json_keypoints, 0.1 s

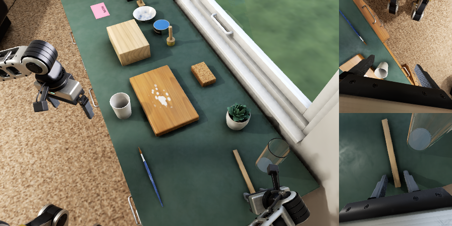R 440 -620 17, 33 23 -91, 58 -82 0, 44. L 431 -31 224, 0 0 -100, 0 100 0, 110. Camera 154 -461 829, 50 21 -84, 35 -94 -3
{"right": {"points": [399.9, -647.8, 126.4, 420.9, -593.5, 16.6, 458.1, -646.0, 16.6]}, "left": {"points": [431.3, -30.5, 343.8, 431.1, 34.5, 223.8, 431.3, -95.5, 223.8]}}

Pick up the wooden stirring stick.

{"right": {"points": [399.8, -647.7, 126.3, 420.9, -593.5, 16.6, 458.1, -646.0, 16.7]}, "left": {"points": [431.2, -30.5, 343.8, 431.1, 34.5, 223.8, 431.3, -95.5, 223.8]}}
